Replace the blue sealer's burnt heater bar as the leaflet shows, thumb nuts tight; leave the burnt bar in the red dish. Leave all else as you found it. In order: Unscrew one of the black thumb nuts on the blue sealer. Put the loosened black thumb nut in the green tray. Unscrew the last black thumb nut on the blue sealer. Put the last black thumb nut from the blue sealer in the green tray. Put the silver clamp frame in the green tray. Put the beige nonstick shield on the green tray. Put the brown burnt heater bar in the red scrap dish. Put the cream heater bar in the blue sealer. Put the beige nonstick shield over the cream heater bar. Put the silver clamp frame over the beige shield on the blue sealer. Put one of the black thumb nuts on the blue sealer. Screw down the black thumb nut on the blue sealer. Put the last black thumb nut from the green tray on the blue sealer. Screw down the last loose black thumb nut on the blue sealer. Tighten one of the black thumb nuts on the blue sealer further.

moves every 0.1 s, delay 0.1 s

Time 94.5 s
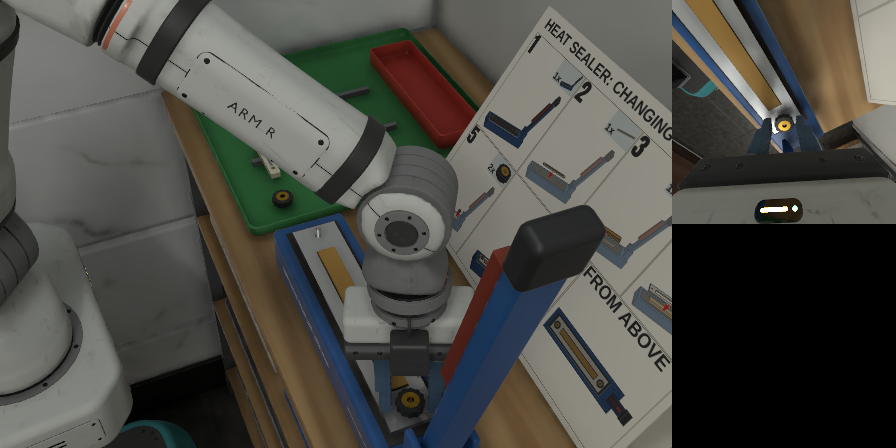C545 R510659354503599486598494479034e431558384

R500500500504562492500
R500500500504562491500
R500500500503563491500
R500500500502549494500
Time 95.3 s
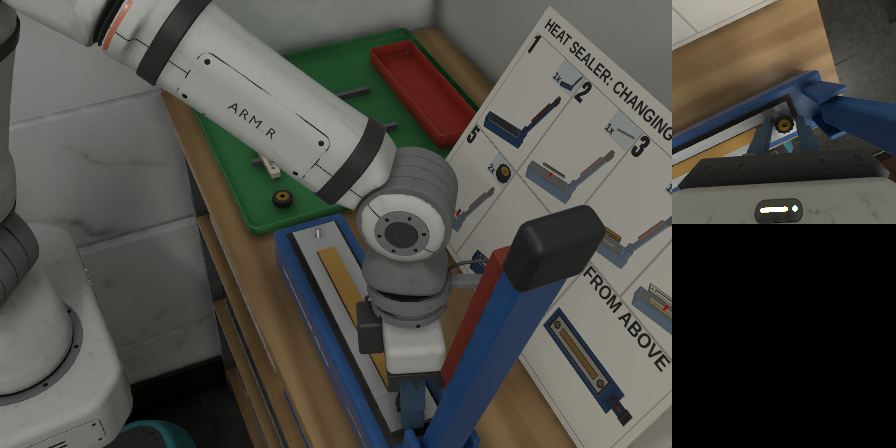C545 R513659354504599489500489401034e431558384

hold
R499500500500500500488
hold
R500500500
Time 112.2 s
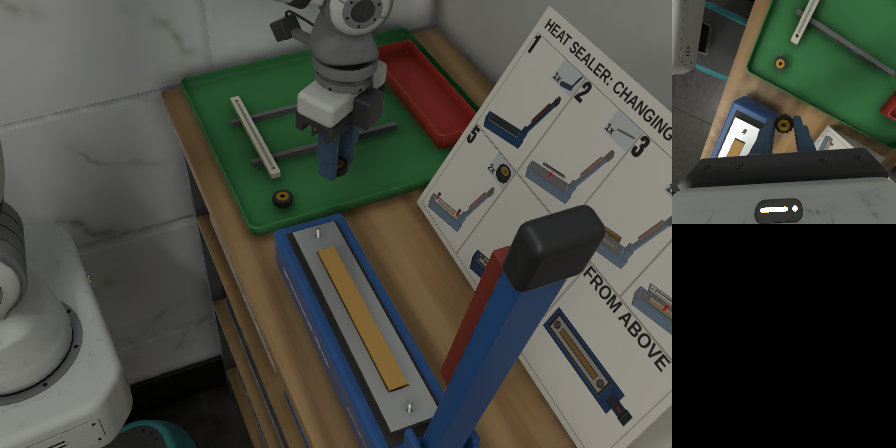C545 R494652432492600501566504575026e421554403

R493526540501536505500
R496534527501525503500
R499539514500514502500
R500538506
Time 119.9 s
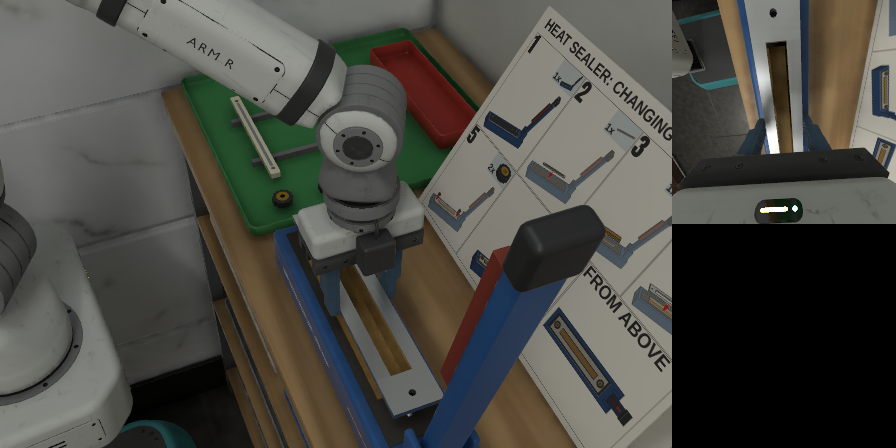C545 R499656382499600499594501534051e420554392

R500494500
R499489503
R498487515
R497490529
R498493543
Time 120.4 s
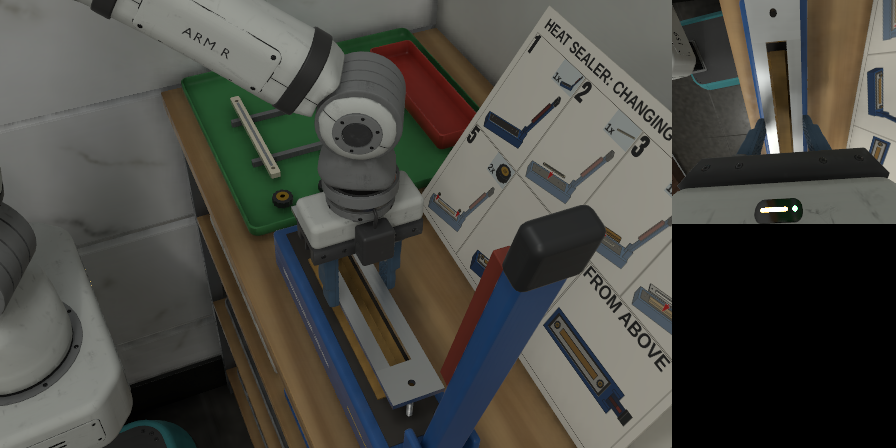C545 R499652384499600499594501534051e418553393

R497497551
R496499556
R495500557
R495499557
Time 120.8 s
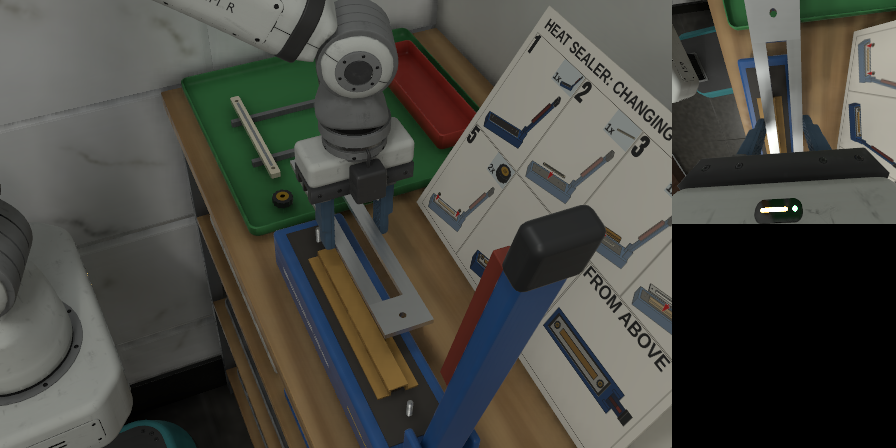C545 R498651404499600498594501534051e416553397

R496499556
R497499557
R497500557
R496500557500499500500
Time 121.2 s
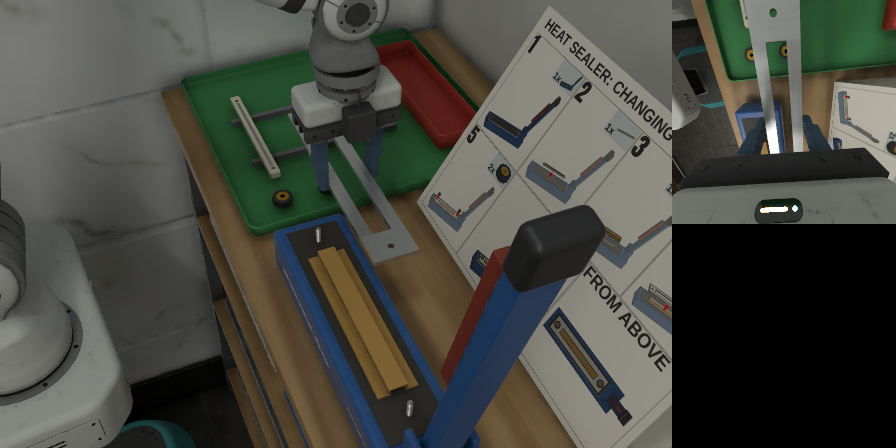C545 R497651427499600498594501534051e418554402

R495500557
R496500557
R496501556
R496501557
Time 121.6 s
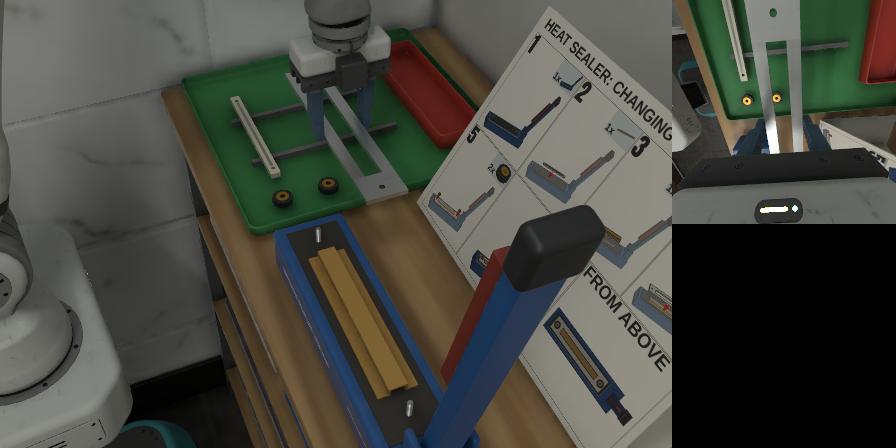C545 R496651451499600498594501534051e423556410

R496501557
R496504557
R496511554
R496522543501499501500
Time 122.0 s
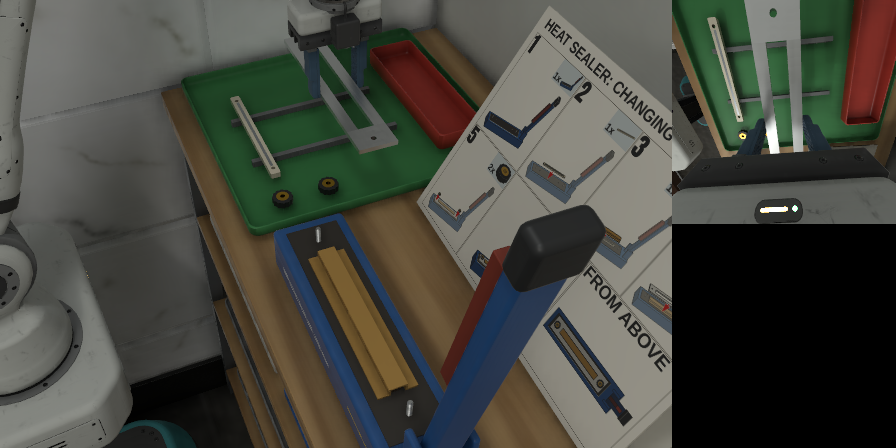C545 R494652474499600498594502534051e429560420

R497533530
R499539516501500500500
R500539507
R500532501
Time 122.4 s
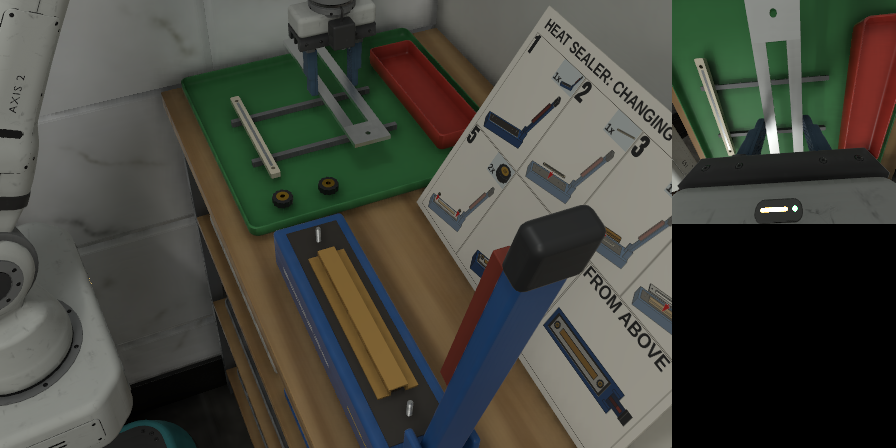C545 R494664488499600498594502535051e435565430

R501522499
R500513499
R500508499
hold
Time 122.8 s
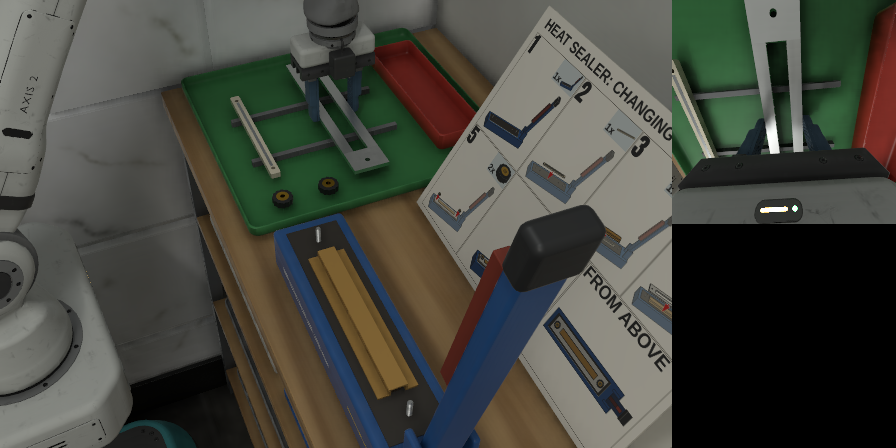C545 R494674488499600499594502535051e438568433

hold
R500501500500500500515
R500501500500500500512
hold
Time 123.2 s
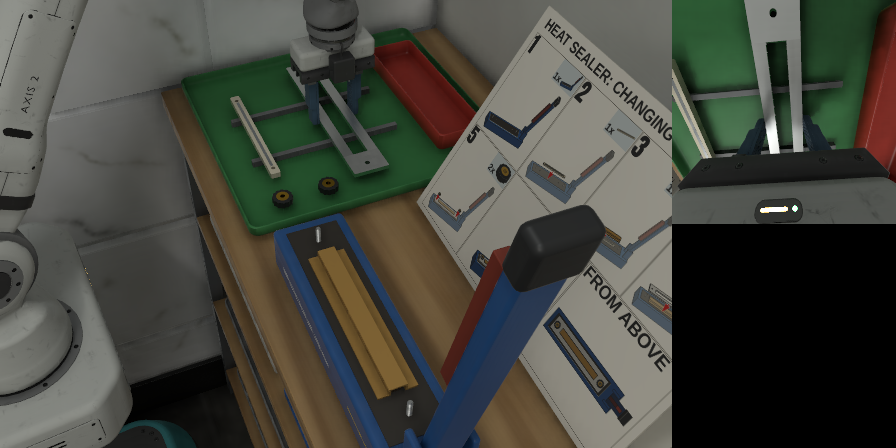C545 R494675488499600499594501535054e438568433

hold
R500499500
R500495500
R499488500
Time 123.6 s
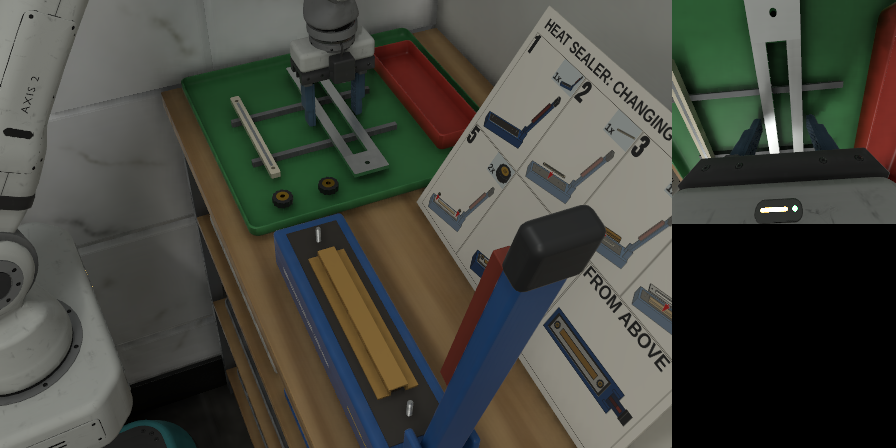C545 R494675488499600499594501535063e438568433

R499477500
R500467498
R501458492
R502454483
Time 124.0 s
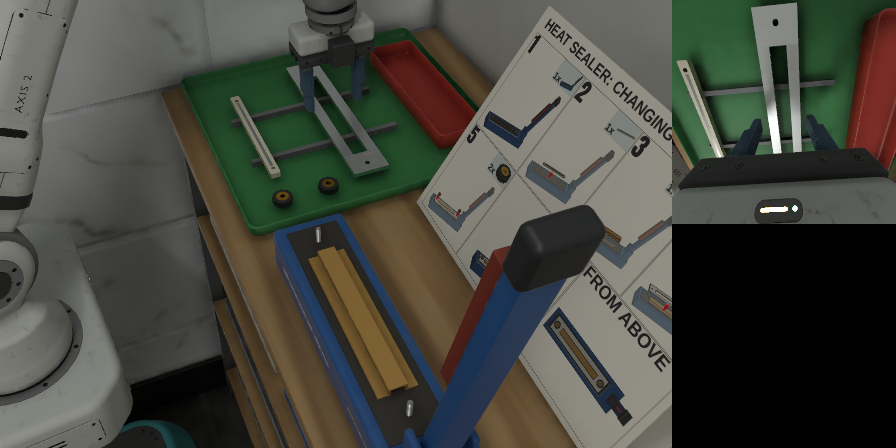C545 R494667488499600499594501535063e435566431

R503462469
R504475455
R504488446
R504495443
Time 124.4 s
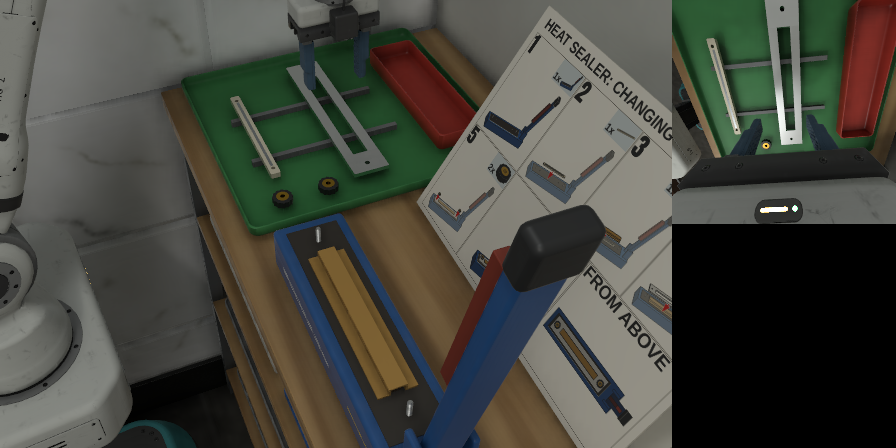C545 R495652476499600499594501535063e429560421

R504499443
R504499443499501500500
R504499443
R503499443
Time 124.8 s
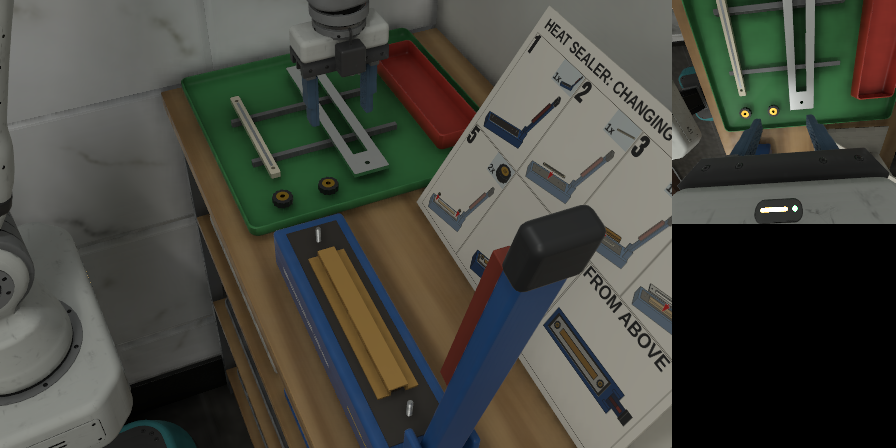C545 R496651452499600499594501534063e423556410

R504500442
R504500442
R504500442
R504500443
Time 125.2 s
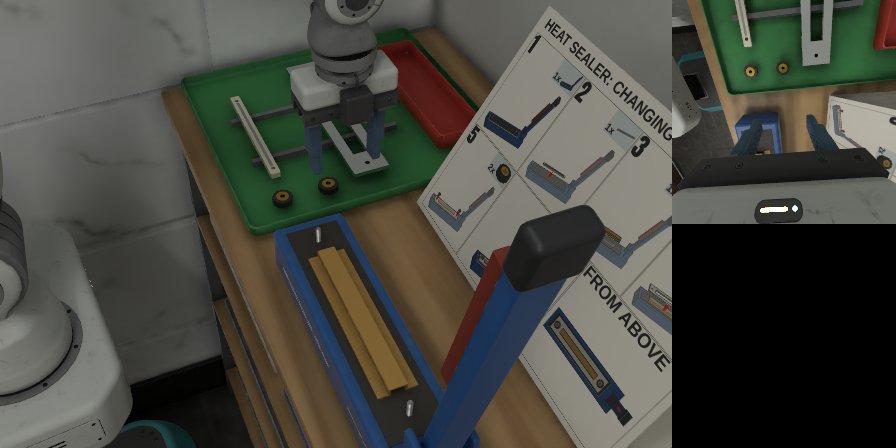C545 R497650429499600499594501534063e418554402

R504500443
R505500443
R505499442499501500500
R504499444
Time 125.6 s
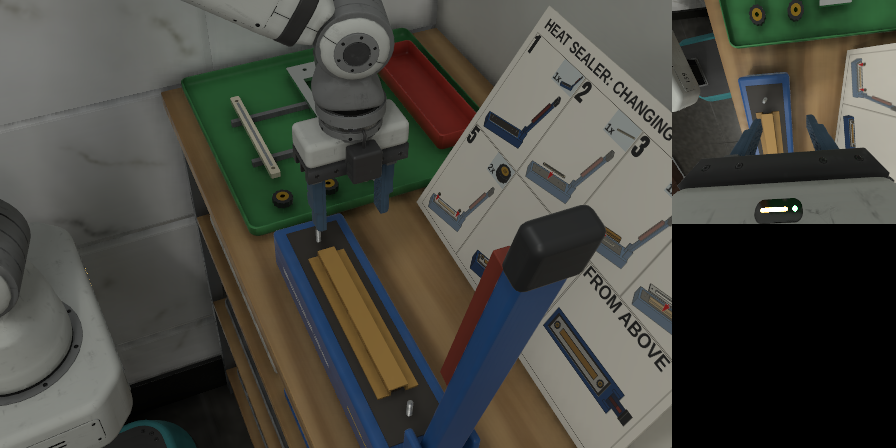C545 R498650405499600499594501534063e416553397

R504502451
R504507460
R503510475
R501511489
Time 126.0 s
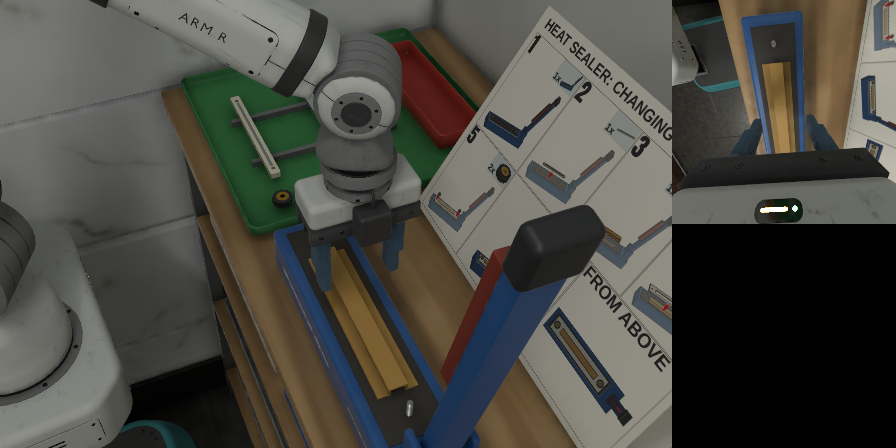C545 R499651385499600499594501533063e418553393

R501507497
hold
R500500500
hold
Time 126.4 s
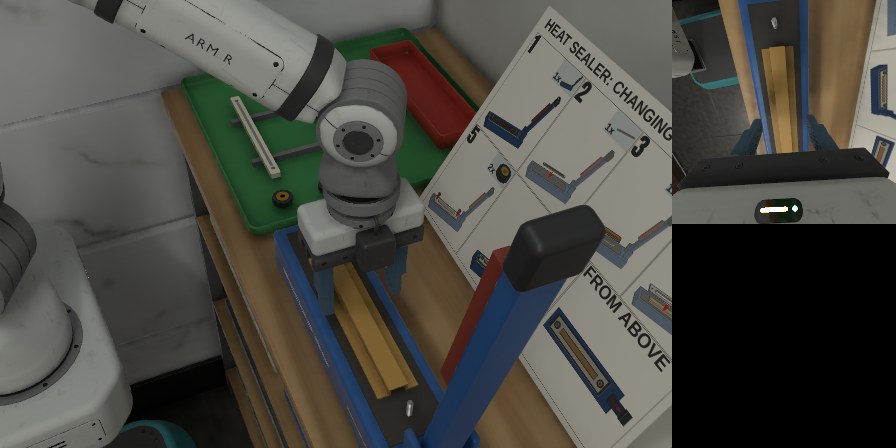C545 R499654382499600498594502533063e419554392

hold
hold
R500504500500500500470
R500509500
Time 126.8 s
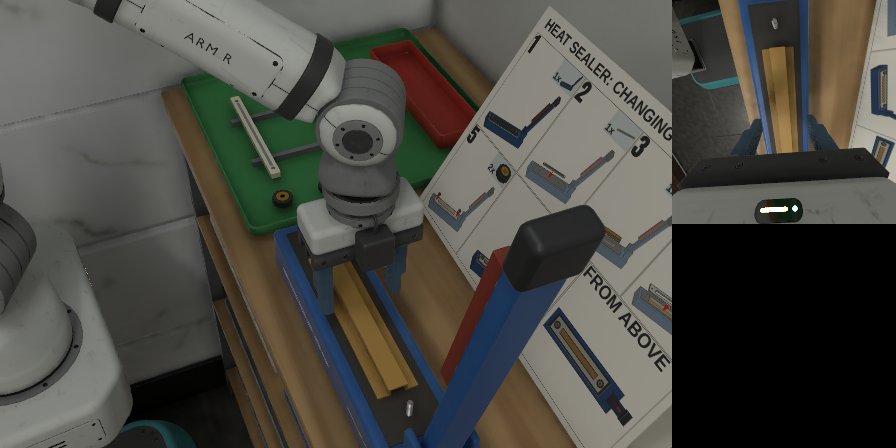C545 R499654382499600498594501533063e419554392

R500513500
R500515500
R500513500
R500510500
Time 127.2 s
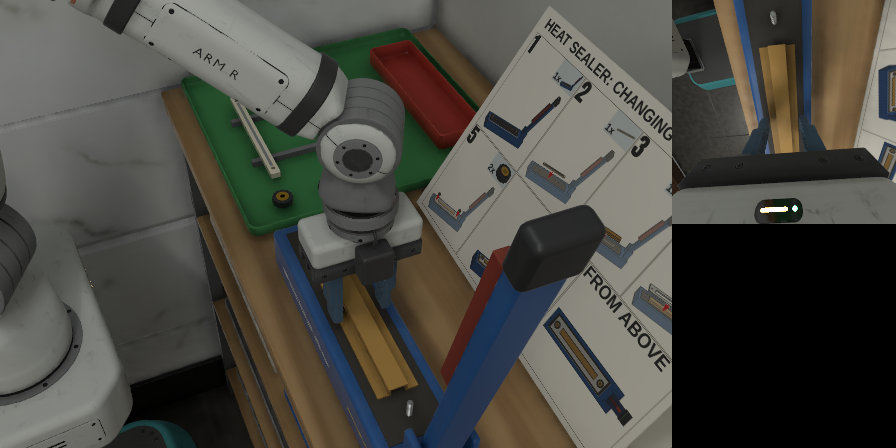C545 R499660382499600498594502533038e422554392

R500505500
R500502500
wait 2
R500500500500500500467
hold
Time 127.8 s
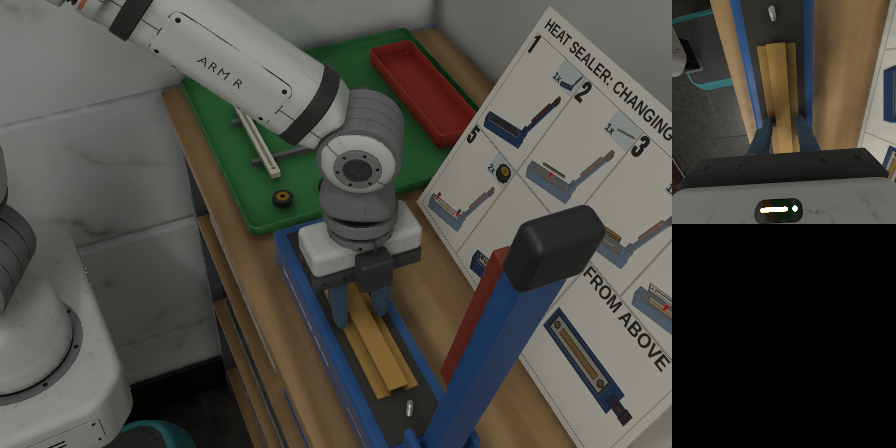C545 R499662382499600498594502533033e423555392

hold
hold
hold
hold
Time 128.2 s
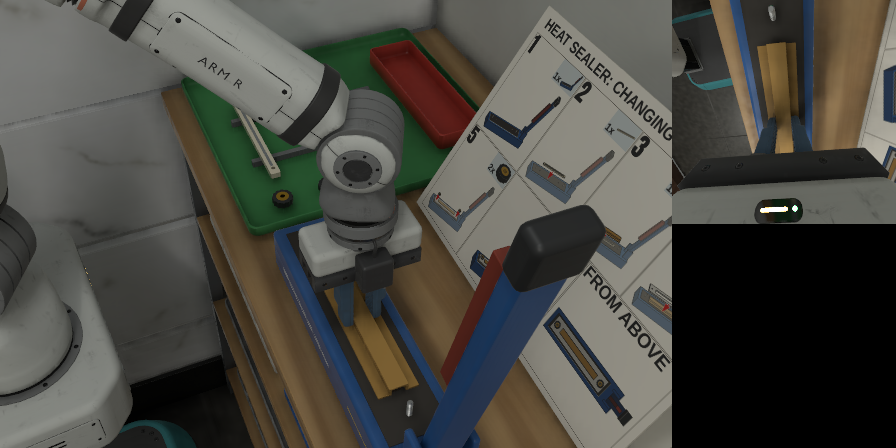C545 R499662382499600498594501533020e423555392

R500498500
R500495500
R500491500
R500487500
R500486500
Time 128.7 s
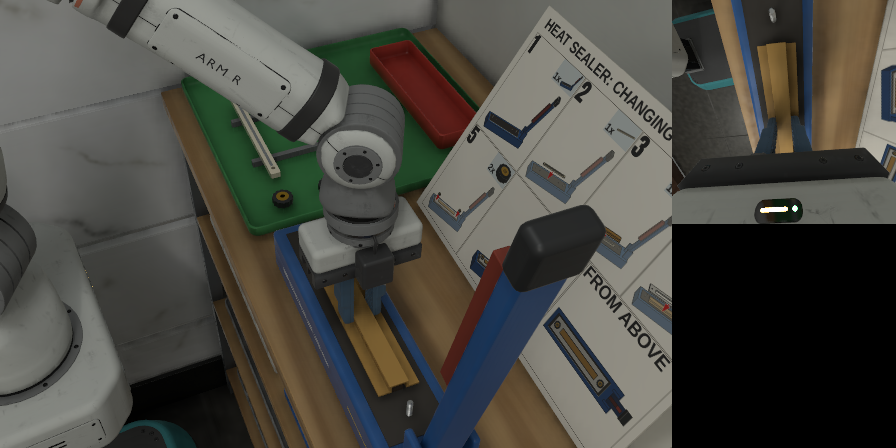C545 R499660382499600498594502533020e422554392

R500488500
R500493500
hold
hold
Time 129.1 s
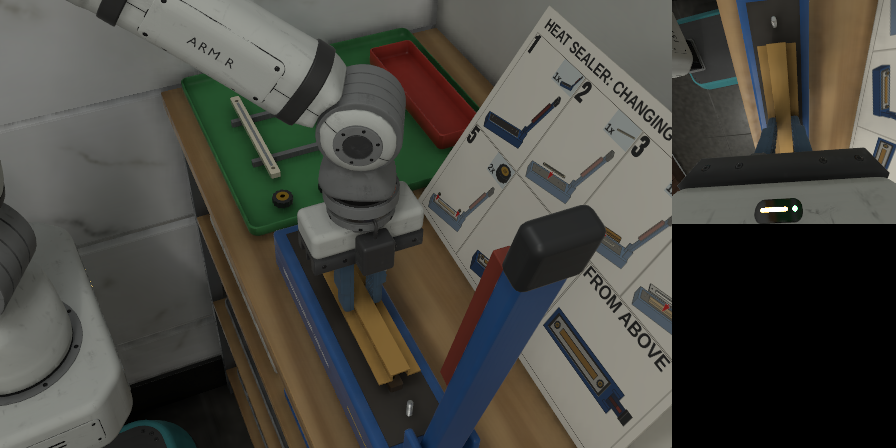C545 R499656382499600498594501533020e420554392

hold
R500495500
R499490502
R497488513
R494490526
